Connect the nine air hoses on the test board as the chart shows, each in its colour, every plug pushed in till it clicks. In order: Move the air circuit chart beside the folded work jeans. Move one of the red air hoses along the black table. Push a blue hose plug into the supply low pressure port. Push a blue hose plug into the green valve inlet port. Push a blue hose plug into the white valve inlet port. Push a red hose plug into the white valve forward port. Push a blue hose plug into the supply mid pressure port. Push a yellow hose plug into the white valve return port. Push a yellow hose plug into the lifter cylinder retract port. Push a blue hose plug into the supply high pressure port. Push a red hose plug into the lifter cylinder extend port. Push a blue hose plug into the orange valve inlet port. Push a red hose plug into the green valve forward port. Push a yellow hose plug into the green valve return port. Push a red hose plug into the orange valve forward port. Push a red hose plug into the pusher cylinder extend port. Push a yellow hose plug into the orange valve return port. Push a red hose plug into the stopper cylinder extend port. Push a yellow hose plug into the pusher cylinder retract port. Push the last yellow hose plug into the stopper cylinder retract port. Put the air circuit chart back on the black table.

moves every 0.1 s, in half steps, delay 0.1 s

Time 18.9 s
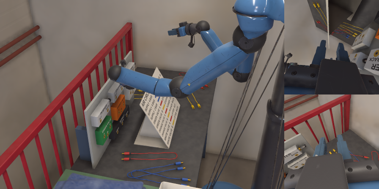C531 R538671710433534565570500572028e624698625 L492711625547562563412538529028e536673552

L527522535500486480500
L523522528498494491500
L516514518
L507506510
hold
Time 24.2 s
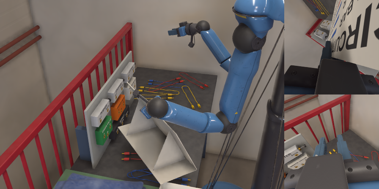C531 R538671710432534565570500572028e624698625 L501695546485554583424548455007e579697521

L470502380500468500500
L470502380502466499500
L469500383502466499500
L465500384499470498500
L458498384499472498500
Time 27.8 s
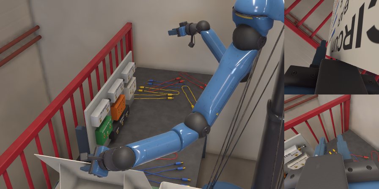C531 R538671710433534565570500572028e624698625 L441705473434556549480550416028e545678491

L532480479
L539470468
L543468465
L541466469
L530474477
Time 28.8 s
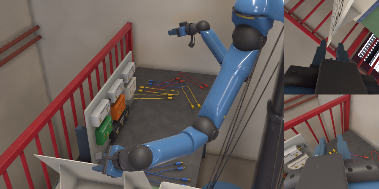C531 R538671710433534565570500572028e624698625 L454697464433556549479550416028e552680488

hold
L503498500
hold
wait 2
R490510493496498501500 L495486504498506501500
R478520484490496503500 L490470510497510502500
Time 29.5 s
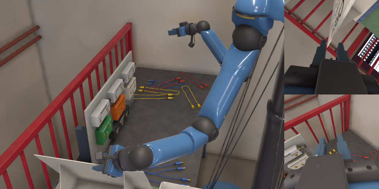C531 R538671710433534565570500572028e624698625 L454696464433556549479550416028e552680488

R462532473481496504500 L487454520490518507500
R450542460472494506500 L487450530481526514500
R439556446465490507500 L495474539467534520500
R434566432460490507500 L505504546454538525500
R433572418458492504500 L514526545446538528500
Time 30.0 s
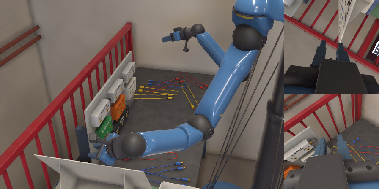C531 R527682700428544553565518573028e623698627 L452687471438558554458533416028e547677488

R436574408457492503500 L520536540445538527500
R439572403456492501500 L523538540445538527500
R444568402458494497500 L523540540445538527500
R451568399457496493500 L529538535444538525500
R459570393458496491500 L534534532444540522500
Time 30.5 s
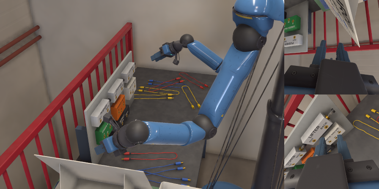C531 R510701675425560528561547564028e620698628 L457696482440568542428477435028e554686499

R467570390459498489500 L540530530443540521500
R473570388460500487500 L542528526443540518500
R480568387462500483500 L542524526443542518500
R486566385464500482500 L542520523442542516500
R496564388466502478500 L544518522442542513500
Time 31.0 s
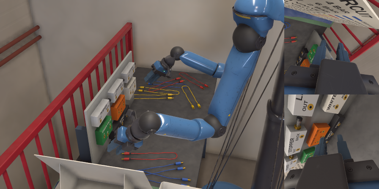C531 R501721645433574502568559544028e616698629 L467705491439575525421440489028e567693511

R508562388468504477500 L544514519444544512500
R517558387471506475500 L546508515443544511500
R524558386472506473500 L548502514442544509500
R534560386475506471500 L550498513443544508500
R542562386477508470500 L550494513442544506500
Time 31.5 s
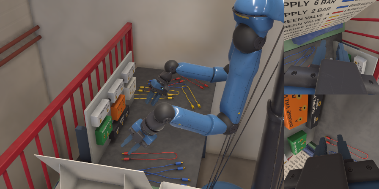C531 R504738614451585482582552523028e612697627 L480708496438578508437444554028e582697520

R548560391481508469500 L547490512439542506500
R554560396485508466500 L544486512441540505500
R564556402486510465500 L535484513445538507500
R568554408489512466500 L524484515452532509500
R572552416493512468500 L510490517466520511500
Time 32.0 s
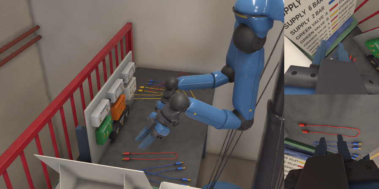C531 R518755585477593472596527509028e608697624 L492705499433574490469485594028e599697526

R571550424497510470500 L498496517480512510500
R559548445499508476500 L496500511492506506500
R545542463500506480500
R527534480
R512526493 L498500501
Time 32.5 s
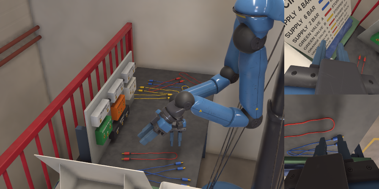C531 R535769567498596471600501499028e606696620 L493703503427567485480501598028e606697528

R503516500
hold
hold
hold
hold
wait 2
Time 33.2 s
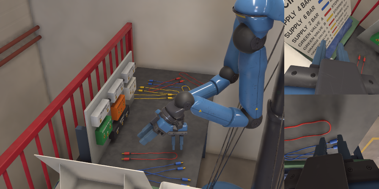C531 R537772566499596471600500499028e606696619 L492703503427567485480500598028e606697527

R500500500
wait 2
R498514501499500498500
R498528501
R497534500
R499536498
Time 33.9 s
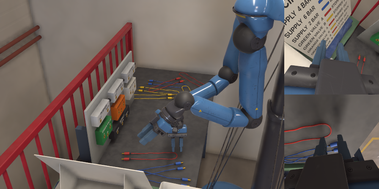C531 R536777567500595470600500499028e604696619 L492703503427567485480500598028e606697527

R502534499
R501526502
R500518500
R500512500
R502506499
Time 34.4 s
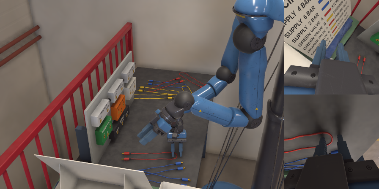C531 R536784566500595470600499499028e601695617 L492703503427567485480500598028e606697527

R500504500500500500472
hold
hold
hold
R503504500
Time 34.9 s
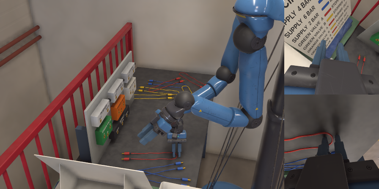C531 R536784566500595470600500499010e601695617 L493703503427567485480500598028e606697527

hold
R506502501
R513498500
R521494502502498499500
R534484505500496500500
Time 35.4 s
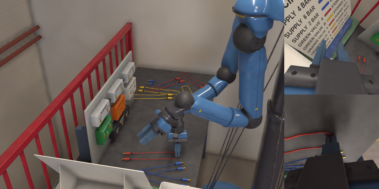C531 R538784567500596471600499500002e602695617 L492703503427567485480500598028e606697527

R547478509500494500500
R568484524500486500500
R580492540500480500500
R576498558499474498500
R565500569499468498500
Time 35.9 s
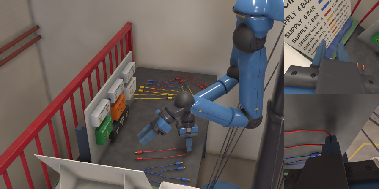C531 R554780574504596471599500512002e617698625 L492703503427567485480500598028e606697527

R551502577500466500500
R541502581500466500500
R536502581500466500500
R531502581502466499500
R528500584502466499500
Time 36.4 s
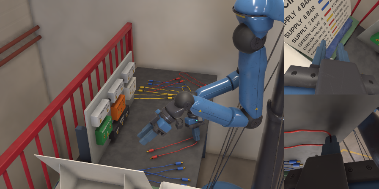C531 R567781595513595472590500543002e631697630 L492703503427567485480500598028e606697527

R527498585503468500500
R528498584503470500500
R528500584502470499500
R527500585500470500500
R524500588503472500500
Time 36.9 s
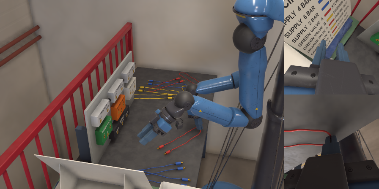C531 R574780619520595477574500567002e637697627 L492703503427567485480500598028e606697527

R522504579503478500500
R519510566502480499500
R515512554502484499500
R513512543503488500500
R510510533503492500500
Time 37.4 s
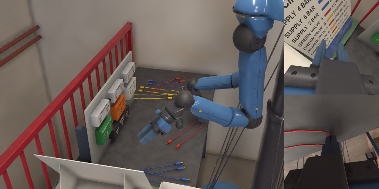C531 R579782637524595481560501580002e636697623 L492703503427567485480500598028e606697527

R507506520502494499500
R504502509
hold
hold
R500500500500500500526
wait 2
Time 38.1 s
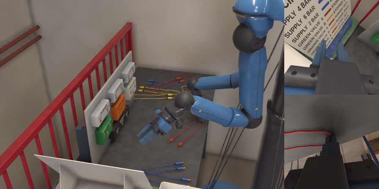C531 R581784640525595483557500582002e635697622 L492703503427567485480500598028e606697527

hold
hold
hold
R500498500
R500496500
R500490500
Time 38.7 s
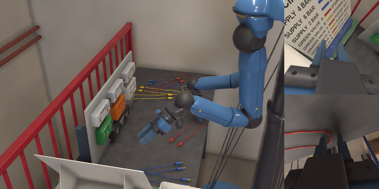C531 R581783640525595483557500582028e635697622 L492703503427567485480500598028e606697527

R499472498
R499454498
R499440498
R499434498
R499436498
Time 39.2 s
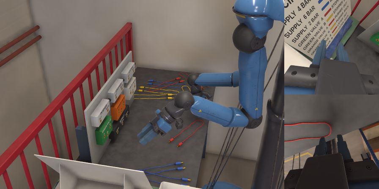C531 R580774640525595483557500582028e637696621 L492703503427567485480500598028e606697527

R497444500
R497468500
R500490500 L500500500
hold
hold
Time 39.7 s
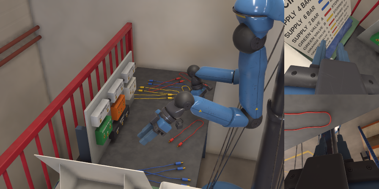C531 R580762640525595483557500582028e639696621 L492703503427567485480500598028e606697527

R500500500
hold
R494498505501502504500
R485494514503502508500
R472486529506502515500
R452474546512504526500
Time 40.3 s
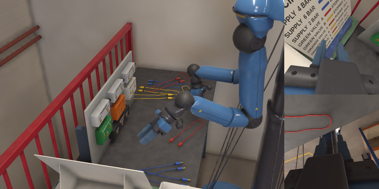C531 R578762642521597484558501582028e639696621 L492703503427567485480500598028e606697527

R437460563518508534500
R428450577523508540500
R428440584527508542500
R435428589531508541500
R446418591533508540500
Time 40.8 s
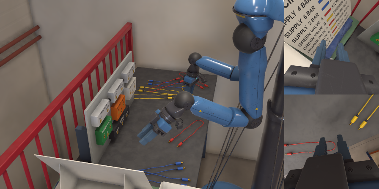C531 R560748662485599503562507578028e637696619 L492703503427567485480500598028e606697527

R453408591533510537500
R465402589535510536500
R476398591535508533500
R489400586535510529500
R499402576535510526500
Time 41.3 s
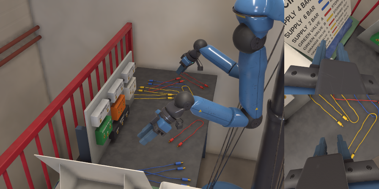C531 R549722686455582535566505575028e635696617 L492703503427567485480500598028e606697527

R505416559528508521500
R505440539518504514500
R504464522510502507500
R502486509
R501498502503502500500
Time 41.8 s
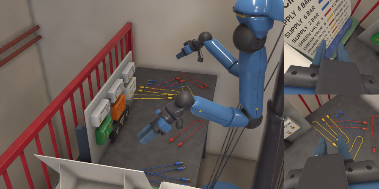C531 R550705698446567551569501572028e633696616 L492703503427567485480500598028e606697527

hold
R500500500500500500500
B502499500
R500500500 B509497499
B518495499
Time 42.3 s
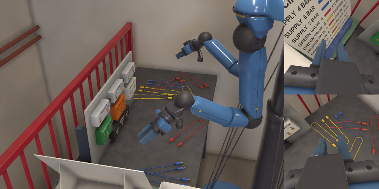C531 R550705699447567552570500572028e633696616 L492703503427567485480500598028e606697528

B525493499
B531491499
B533491499
B532491499
B528492499
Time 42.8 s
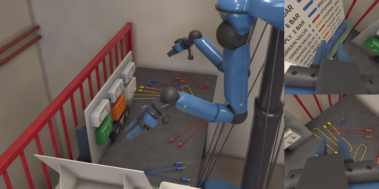C531 R536706708447567552570500571028e621696623 L477704512427567485480501598028e594697535

B521494500
B512497500
hold
hold
hold
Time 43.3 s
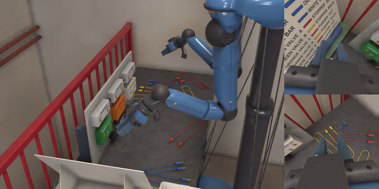C531 R529706712447567552570500571028e613696629 L471704517427567485480501598028e585697541

hold
hold
hold
hold
hold
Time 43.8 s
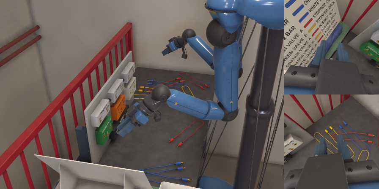C531 R530706712447567552570500571028e613696629 L471703517427567485480500598028e585697541

hold
R499492498 L505506496503494498500
R492488499 L507516492508486494500
L510530490513476490500
L515542483515466486500
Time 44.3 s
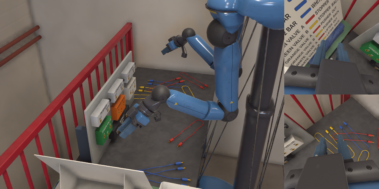C531 R529704712447567552570500571028e612696630 L472706515431570483473497596028e585697541

L524550479519456483500
L531554474521446481500
L535554476519438483500
L535554480519436485500
L537554486517436487500
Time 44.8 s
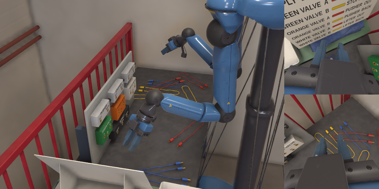C531 R529704712447567552570500571028e612696630 L480720510454583469430488571028e582697539

L542556493516434488500
L544556502514434489500
L543558507514436489500
L548562514513438490500
L555566519511438489500
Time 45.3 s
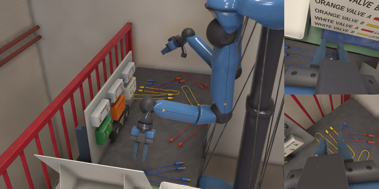C531 R529704712447567552570500571028e612696630 L491736509486592463402491515028e578697538

L563566523509438488500
L567562525507438490500
L572556525506436491500
L578548523501434492500
L580542522498434491500
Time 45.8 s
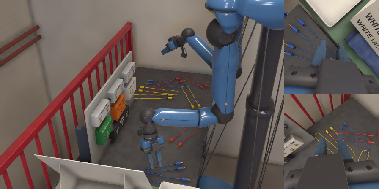C531 R529704712447567552570500571028e612696630 L509753516515594470410501456028e580697538

L580538519498434494500
L579532518498434497500
L580528519498434497500
L575524519496438495500
L569524518495444496500
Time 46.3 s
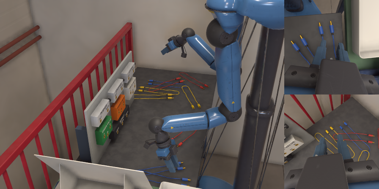C531 R529704712447567552570500571028e612696630 L532763522535592484453502412028e588696539

L554528514495456496500
L534528512498470497500
L516528508499484498500
L504524505499494498500
L500514503
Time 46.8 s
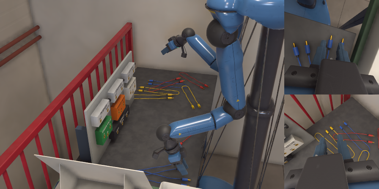C531 R529704712447567552570500571028e612696630 L542770525542591493483500402028e594695541

L498504501
hold
hold
L500514500
L499530498
L496536501
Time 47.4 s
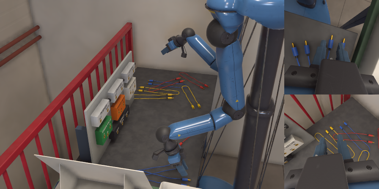C531 R529704712447567552570500571028e612696630 L542773525542591493483500402028e592695541

L497536502
L498534501
L499528498501502502500
L499520498
L500512500500500500472
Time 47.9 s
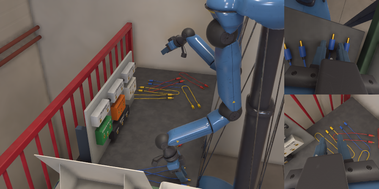C531 R529704712447567552570500571028e612696630 L541782525542591493482500402028e589696540

hold
hold
hold
L500502500
hold
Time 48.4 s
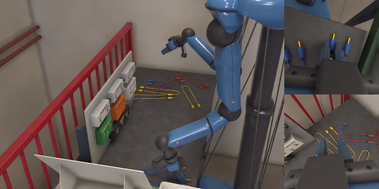C531 R529704712447567552570500571028e612696630 L541784525542591493482500402013e588696540

L500500500
L500490500
L499474498
L494452499501504502500
L488440504503512500500
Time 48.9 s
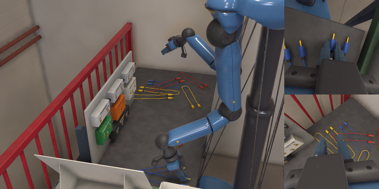C531 R529704712447567552570500571028e612696630 L541781525541591493482500402012e589696540

L466450506508532501500
L444470505512554503500
L432490509515566503500
L429500516515568503500
L429502522515568503500
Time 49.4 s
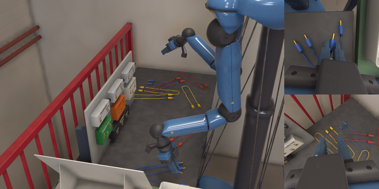C531 R529704712447567552570500571028e612696630 L530771527535593486447508415012e586696538

L432500527515568506500
L436500534513568507500
L439500542513568507500
L441498548513570507500
L443496551512570509500
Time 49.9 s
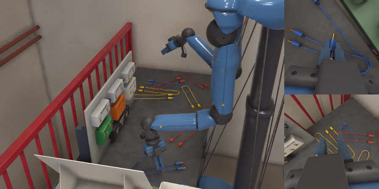C531 R529704712447567552570500571028e612696630 L511771535519596480406512467012e577698537

L445494557512568509500
L450494563509568508500
L455494567507570510500
L457494568507570510500
L463496571506568511500
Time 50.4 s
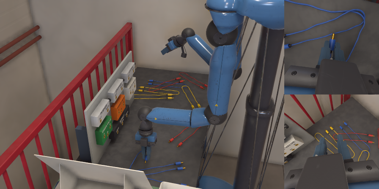C531 R529704712447567552570500571028e612696630 L496770551498598483406504533012e572698537

L467496573504568512500
L469496571503568513500
L470496573501568514500
L476496574498570514500
L481494575497570515500
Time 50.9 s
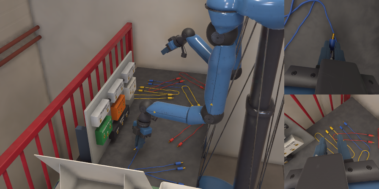C531 R529704712447567552570500571028e612696630 L487769571478597493446495584012e569698538

L484492575497566515500
L487492573495564516500
L491494567495560516500
L489500561495552516500
L479508551497540512500
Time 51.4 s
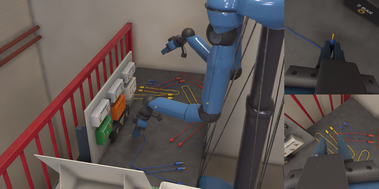C531 R529704712447567552570500571028e612696630 L483767591463593506507496600012e567698540

L472518539498528507500
L468520524498514504500
L468518514
L476512508
L484506505
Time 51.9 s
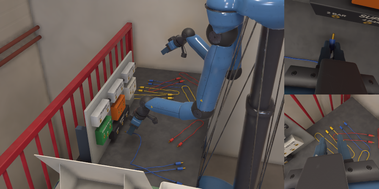C531 R529704712447567552570500571028e612696630 L475772601459590512529500596012e560697546

L492502503
L498500501
hold
hold
L488502501500502500500
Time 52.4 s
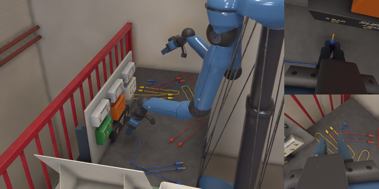C531 R529704712447567552570500571028e612696630 L473773601459590512529500596012e557696548

L480504503500504500500
L476502505
L478500504
L481498505
L490500503
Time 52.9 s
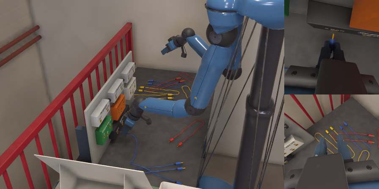C531 R529704712447567552570500571028e612696630 L467773602459590513530500595012e553695550

L492500503
L492500503
L489500506
L485500507
L482500506
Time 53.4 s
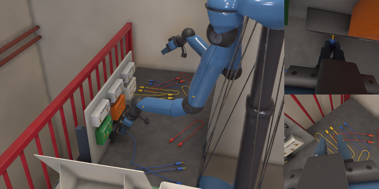C531 R529704712447567552570500571028e612696630 L465774603459591512530500595012e550694552

L479498506
L476500508
L473500508
L480500507501500502500
hold
